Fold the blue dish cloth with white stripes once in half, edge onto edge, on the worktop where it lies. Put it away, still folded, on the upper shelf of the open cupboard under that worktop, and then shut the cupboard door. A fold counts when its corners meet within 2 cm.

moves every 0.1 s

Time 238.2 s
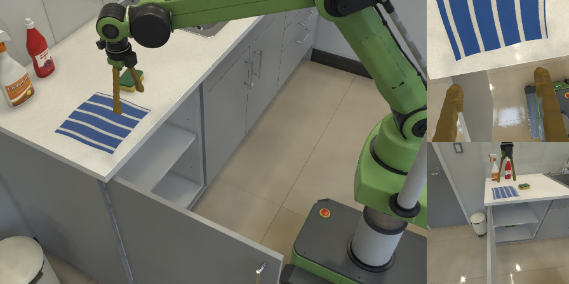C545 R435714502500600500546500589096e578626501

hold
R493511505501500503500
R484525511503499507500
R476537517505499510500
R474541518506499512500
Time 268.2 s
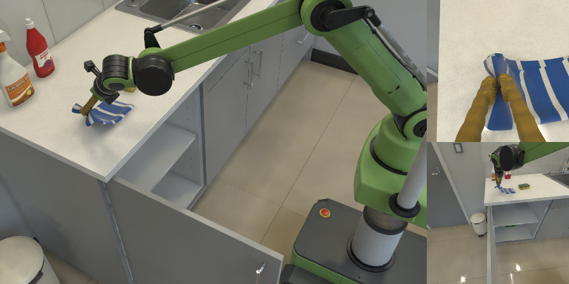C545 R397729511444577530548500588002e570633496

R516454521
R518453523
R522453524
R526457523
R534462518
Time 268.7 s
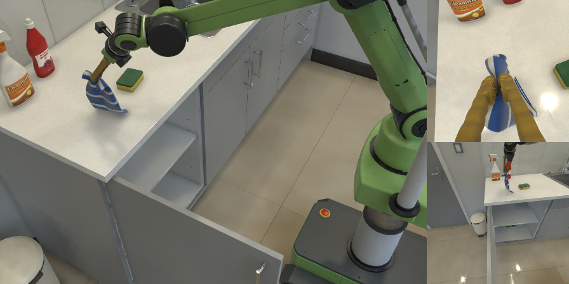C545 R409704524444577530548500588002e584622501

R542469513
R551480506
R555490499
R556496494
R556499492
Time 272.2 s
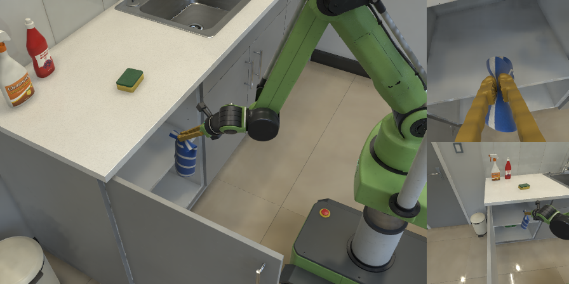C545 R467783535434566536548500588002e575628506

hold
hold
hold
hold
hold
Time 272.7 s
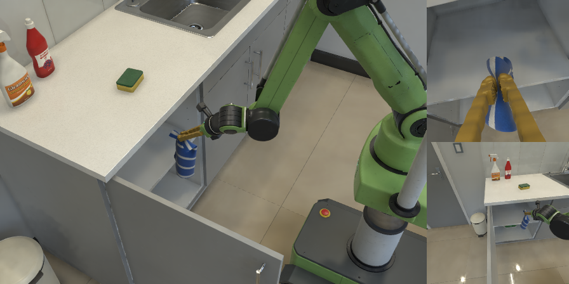C545 R467783535434566536548500588002e576628506

hold
R489503506502500503500
R476508513504500506500
R468512518505500508500
R467511519505500509500
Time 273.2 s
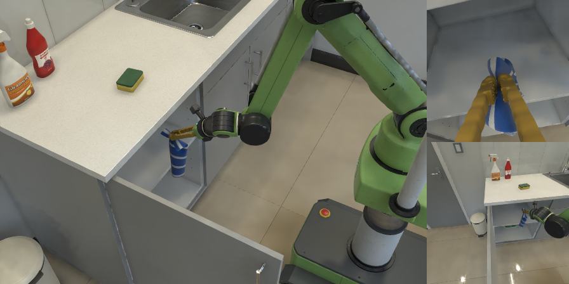C545 R457787541428558539548500588002e568635508

R466512519505500510500
R466512519505500510500
R466512520506500510500
R466512520506500509500
R465512519505500509500
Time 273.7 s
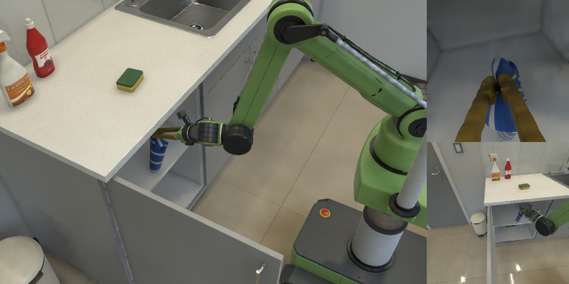C545 R440793550421542544548500588002e553653513

R466512517505500509500
R469516509504500506500
R472521499
R479524488499500499500
R484526481497500496500
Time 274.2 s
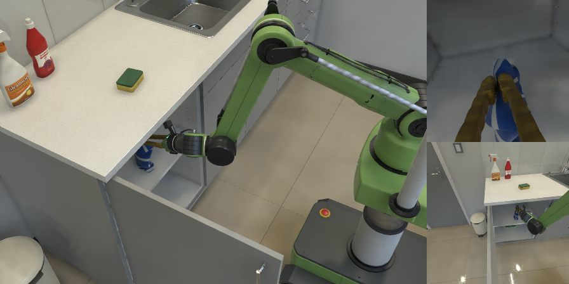C545 R423805552418535545548500588002e543669514

R487526476496500494500
R487525474496500493500
R487524474496500493500
R486523472496500492500
R486522472495500492500
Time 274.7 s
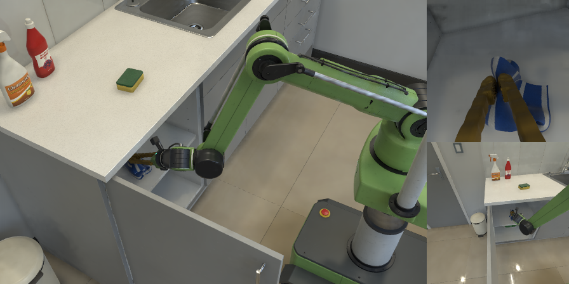C545 R416818538424548543549500587002e539677507

R485521472495499492500
R485521472495499491500
R485520472495500491500
R485520471495500492500
R486521473495500492500
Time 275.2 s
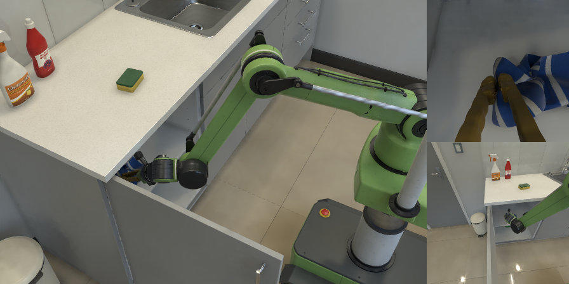C545 R407830523432563538548500587002e536684499

R487521474495500492500
R488521476496499492500
R492520484496499494500
R496518492497500496500
R499518497498500497500
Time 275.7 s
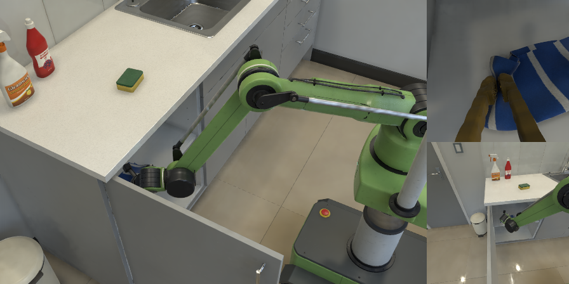C545 R403841515440572533548500588002e534693496

R500517499498500497500
R501510500
hold
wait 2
R500503499500500499538
R499501498
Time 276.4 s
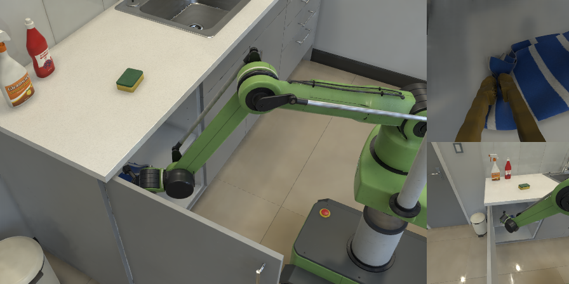C545 R403843515441574532548500588002e533696496

R498501496
R496501494
R496501492
R495501492
R496501492
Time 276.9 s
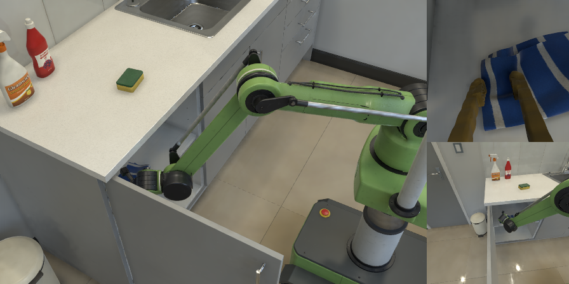C545 R401843511441574532548500588038e533697494

R497499493
R503489495
R510477497501500501500
R516468500501500502500
R520468504501500502500
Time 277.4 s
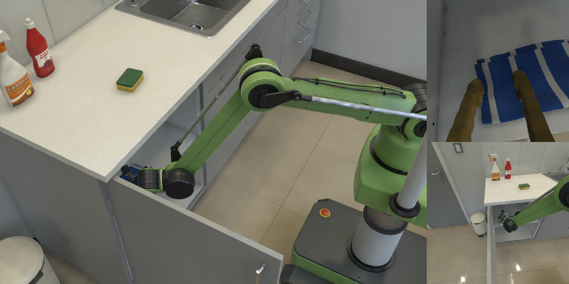C545 R404836509440573533548500588040e535689493

R525475517
R529484528
R530492535
R531494535500500499500
R531495536
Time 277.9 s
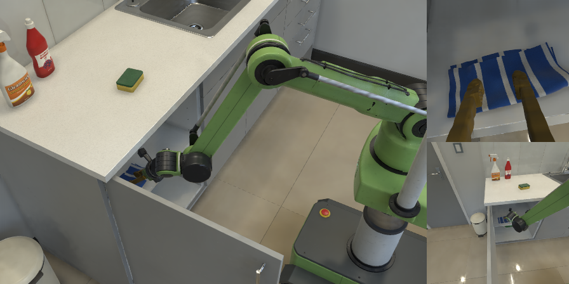C545 R419828524440573533548500588040e540675501

R531495537500500499500
R531495537499500499500
R530495536499501498500
R526496531
R520497523
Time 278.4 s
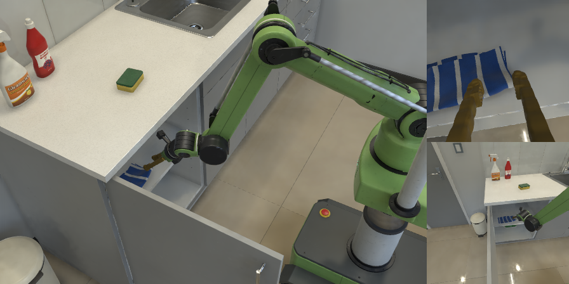C545 R434826542441574532548500588040e544668513

R511498513
R504498504
hold
hold
R493504501499500499460
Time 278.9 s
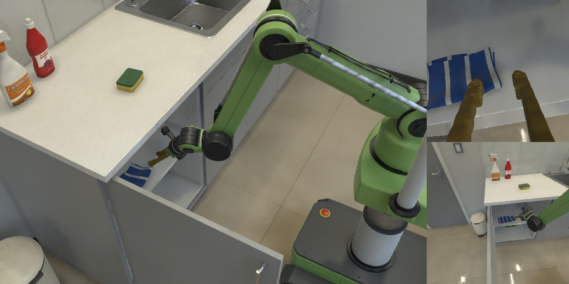C545 R437826546441574532548500588040e545667515

R485508503499500497500
R481510504499500497500
R482509504498500497500
R482509504498500497500
R482509504498500497500
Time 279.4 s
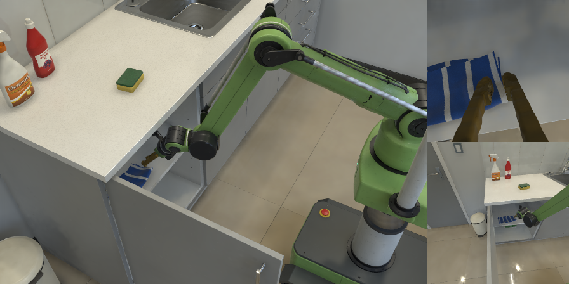C545 R427831548446579530548500588009e542673516

R483510503498500498500
R486512503499500498500
R491514501
R496515499499499499500
R501514498
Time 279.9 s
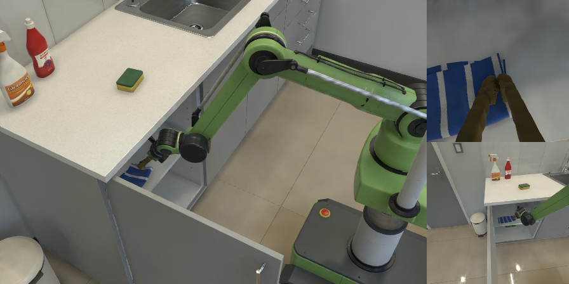C545 R421839549449581528548500588000e538681518

R505512497500500500500
R509507495
R511502494
R512499494
R512499493
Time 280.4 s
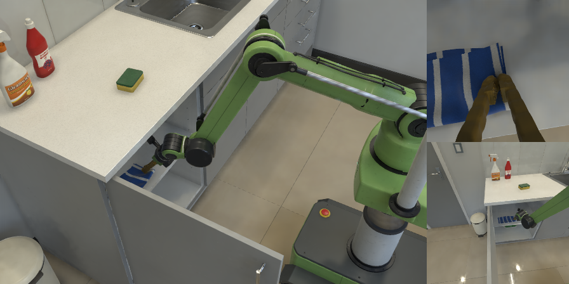C545 R426842546448581528548500588000e538682517

R512499493
R511499494
R507499496
hold
hold
hold
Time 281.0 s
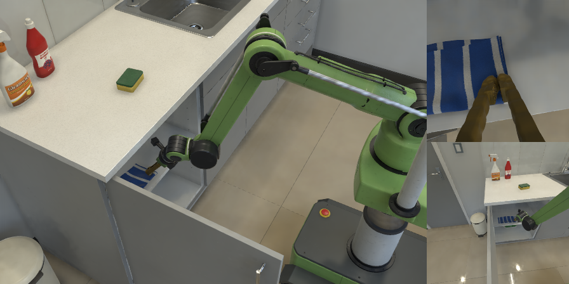C545 R430842544449581528548500588000e538681515

R500488500501500502500
R501476499502500504500
R505469494502500504500
R509470488502500503500
R516470478501500501500
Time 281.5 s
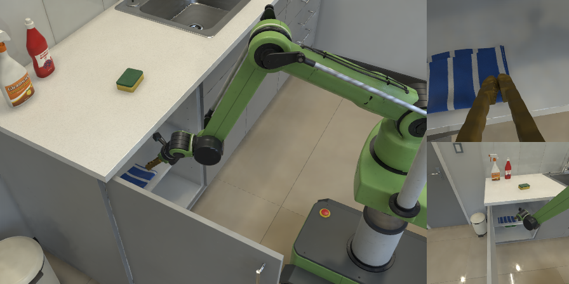C545 R432831542445578530548500588000e542672513

R523470469500500499500
R526471466499500498500
R526472466499500498500
R526471466499500498500
R526470465499500498500
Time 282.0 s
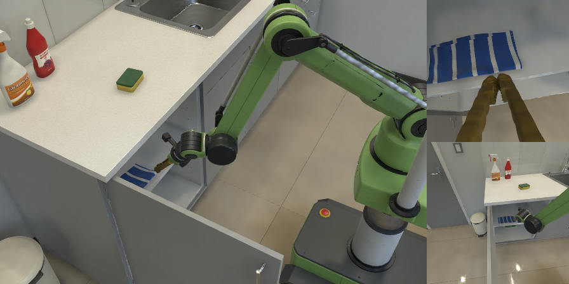C545 R445816525447579529548500588000e551655503

R526471465499500498500
R525472467499500498500
R521477472499500498500
R517482479
R509490488499500499500
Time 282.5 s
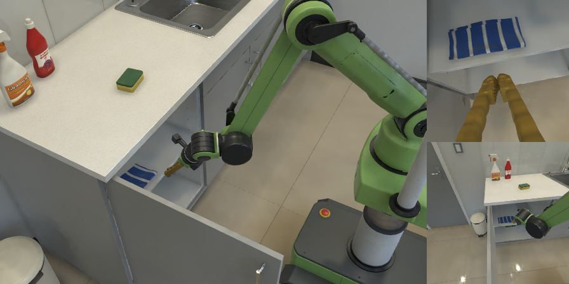C545 R457804510449582528548500588000e562641495

hold
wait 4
R501499499
hold
hold
hold
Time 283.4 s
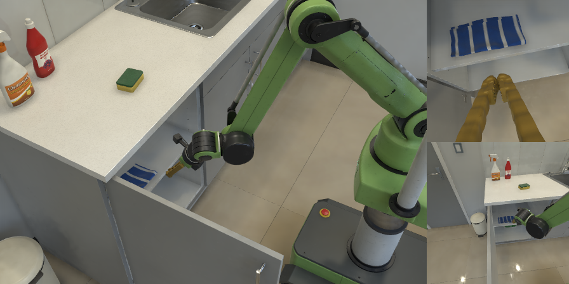C545 R457803509450582527548500588000e563640494

R507489490500500498500
R513478479499500496500
R518467470498501494500
R519464467498501493500
R520462464498501492500
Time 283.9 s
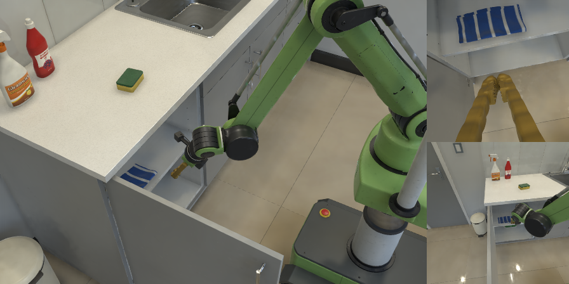C545 R465789496458587526549497587000e574630490

R521461464498500492500
R521462465498500492500
R521461464498501492500
R521461464498501492500
R521462464498501493500
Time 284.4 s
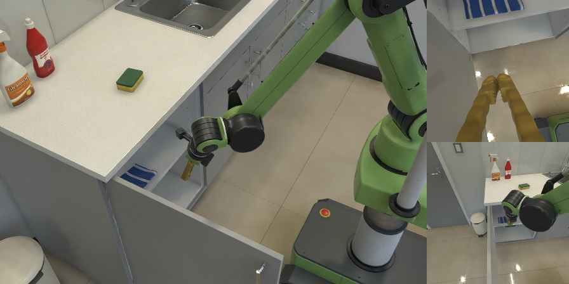C545 R475771480471593524549493587000e592618486

R520462463498500493500
R519463462498500492500
R515466459498501491500
R511470455497501491500
R505476451497501491500
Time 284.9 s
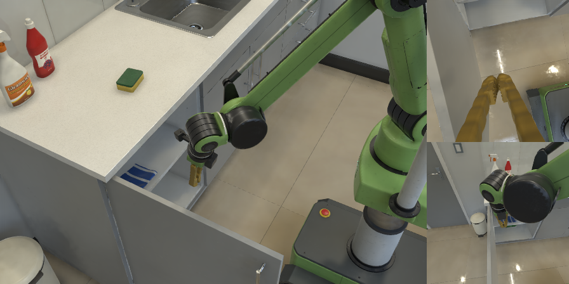C545 R484752456487597520549488586000e603613482

R501480449497501491500
R495486446498500491500
R491491446498500492500
R488497446497501492500
R488502449497501492500
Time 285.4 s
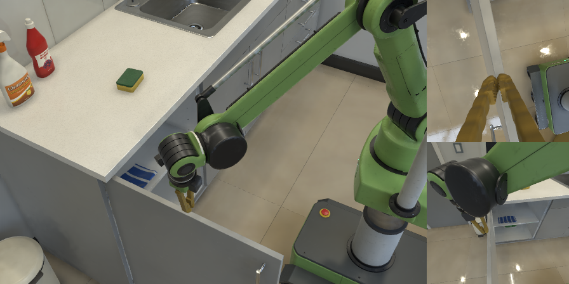C545 R480747429503598517548484586000e594620472

R489515458498501494500
R492528469498500496500
R496538483498500498500
R500541493
R501538498
